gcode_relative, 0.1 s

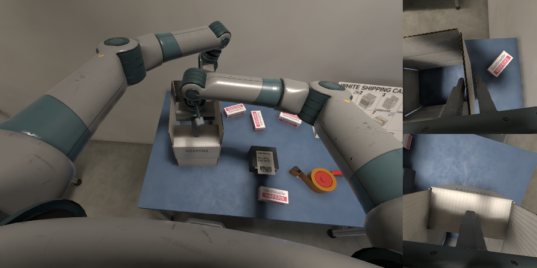R 501 83 1016, 0 0 -100, -17 99 0, 0. L 725 125 1037, -6 34 -94, 98 17 0, 24. Base. Head 8 58. Camera 127 10 1626, 52 7 -85, 14 -99 0

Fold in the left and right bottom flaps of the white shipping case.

T1 G91 G1 X-0.7 Y-0.4 Z-0.1
T2 G91 G1 X0.4 Y-3.5 Z9.9
